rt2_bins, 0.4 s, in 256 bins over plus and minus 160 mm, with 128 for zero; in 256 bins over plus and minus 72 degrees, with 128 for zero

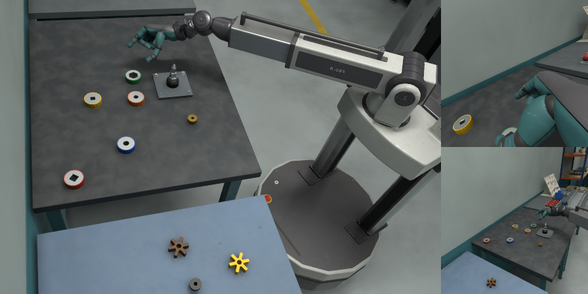R 640 -580 109, 77 21 -60, 33 -94 9, 43, tips 15 5 122, 15 90 122, 6 36 87, -9 31 78, -19 32 70. Base. Camera 1112 387 1015, -43 -44 -78, -83 54 15

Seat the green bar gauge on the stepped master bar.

0 119 115 94 134 135 130 138 128 128 128 128 128 128 128 128 128 128 128 128 128 128 128 128 128 128
